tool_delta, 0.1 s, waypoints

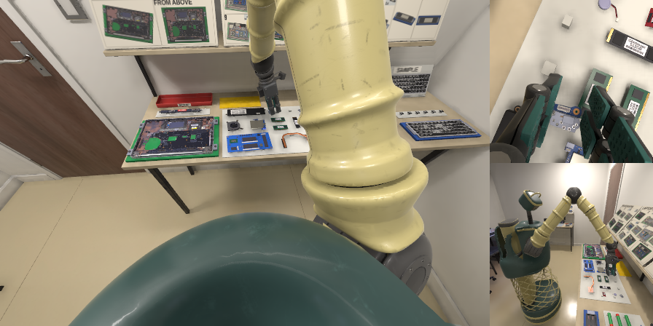R 141 481 687, 33 94 7, 20 0 -98, 33. Base. Head -27 54. Camera 541, 0 81 59, 100 0 0

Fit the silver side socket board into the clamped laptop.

R411503457500500498492 B500500500 E501500
